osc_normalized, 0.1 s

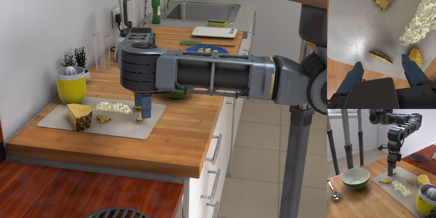R 454 -569 43, 1 0 -100, -27 -96 0, 85. Camera 1098 613 648, -47 -78 -41, -85 52 0

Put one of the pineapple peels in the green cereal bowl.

[0.001, 0.000, -0.005, 0.001, 0.001, -0.116, -0.81]
